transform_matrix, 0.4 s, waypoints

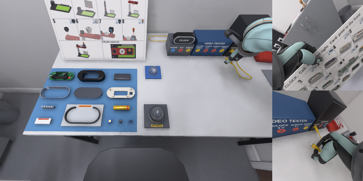R 546 -414 856, 5 16 -99, 45 -88 -12, 2, tips 15 28 90, 16 47 92, 5 38 53. L -127 631 732, -1 -1 -100, 0 -100 1, 0, tips 15 -38 104, 19 -48 105, 4 -46 104. Base. Head 0 49. Camera 179 0 1267, 48 0 -88, 0 -100 0
right matrix: 0.890 0.453 0.045 0.546 0.442 -0.883 0.159 -0.414 0.112 -0.122 -0.986 0.856; gripper: 0.002; thumb: 0.015 0.028 0.090; index: 0.016 0.047 0.092; middle: 0.005 0.038 0.053
left matrix: 1.000 -0.005 -0.006 -0.127 -0.005 -1.000 -0.012 0.631 -0.006 0.012 -1.000 0.732; gripper: 0.000; thumb: 0.015 -0.038 0.104; index: 0.019 -0.048 0.105; middle: 0.004 -0.046 0.104
base: 0.000 0.000 0.000
head: 0.001 0.852

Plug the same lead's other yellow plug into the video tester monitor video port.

right matrix: 0.981 0.174 0.088 0.567 0.159 -0.974 0.159 -0.424 0.114 -0.142 -0.983 0.849; gripper: 0.000; thumb: 0.016 0.033 0.088; index: 0.017 0.042 0.089
left matrix: 1.000 -0.005 -0.006 -0.127 -0.005 -1.000 -0.011 0.631 -0.005 0.011 -1.000 0.733; thumb: 0.017 -0.063 0.090; index: 0.016 -0.029 0.096; middle: 0.004 -0.038 0.100
